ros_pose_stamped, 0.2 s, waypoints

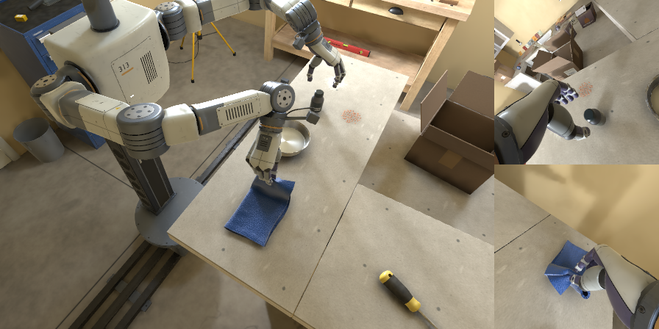R 634 -58 1161, 18 1 -98, 7 -100 0, 0, tips 15 41 125, 16 58 126, 7 45 63, -10 43 56, -22 41 51. L 595 353 1197, -1 0 -100, -97 -24 1, 69, tips 15 -6 125, 21 -90 126, 4 -90 125, -12 -89 122, -28 -90 109. Base. Camera 828 -480 1853, -32 50 -81, 85 53 -1
right_pose: {position: {x: 0.6344, y: -0.0575, z: 1.1606}, orientation: {x: -0.995, y: -0.033, z: -0.091, w: 0.002}}
right_gripper: {position: 0.0000}
right_thumb: {thumb_x: 0.0154, thumb_y: 0.0412, thumb_z: 0.1248}
right_index: {index_x: 0.0158, index_y: 0.0577, index_z: 0.1256}
right_middle: {middle_x: 0.0065, middle_y: 0.0452, middle_z: 0.0627}
right_ring: {ring_x: -0.0104, ring_y: 0.0432, ring_z: 0.0557}
right_little: {little_x: -0.0219, little_y: 0.0415, little_z: 0.0512}
left_pose: {position: {x: 0.5945, y: 0.3527, z: 1.1974}, orientation: {x: 0.787, y: -0.617, z: -0.001, w: 0.003}}
left_gripper: {position: 0.0688}
left_thumb: {thumb_x: 0.0148, thumb_y: -0.0059, thumb_z: 0.1249}
left_index: {index_x: 0.0209, index_y: -0.0897, index_z: 0.1258}
left_middle: {middle_x: 0.0043, middle_y: -0.0897, middle_z: 0.1255}
left_ring: {ring_x: -0.0122, ring_y: -0.0886, ring_z: 0.1218}
left_little: {little_x: -0.0276, little_y: -0.0896, little_z: 0.1088}
base: {forward: 0.0000, left: 0.0000, turn_left: 0.000}

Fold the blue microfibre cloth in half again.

right_pose: {position: {x: 0.6366, y: -0.0983, z: 1.1646}, orientation: {x: -0.994, y: -0.036, z: -0.085, w: 0.051}}
right_thumb: {thumb_x: 0.0173, thumb_y: 0.0600, thumb_z: 0.1173}
right_index: {index_x: 0.0189, index_y: 0.0402, index_z: 0.1190}
right_middle: {middle_x: 0.0065, middle_y: 0.0449, middle_z: 0.0632}
right_ring: {ring_x: -0.0107, ring_y: 0.0436, ring_z: 0.0555}
right_little: {little_x: -0.0214, little_y: 0.0414, little_z: 0.0512}
left_pose: {position: {x: 0.5945, y: 0.3530, z: 1.1974}, orientation: {x: 0.787, y: -0.617, z: -0.002, w: 0.003}}
left_gripper: {position: 0.0669}
left_thumb: {thumb_x: 0.0148, thumb_y: -0.0066, thumb_z: 0.1248}
left_index: {index_x: 0.0210, index_y: -0.0894, index_z: 0.1258}
left_middle: {middle_x: 0.0043, middle_y: -0.0878, middle_z: 0.1250}
left_ring: {ring_x: -0.0122, ring_y: -0.0880, ring_z: 0.1218}
left_little: {little_x: -0.0276, little_y: -0.0893, little_z: 0.1088}
base: {forward: 0.0000, left: 0.0001, turn_left: 0.001}
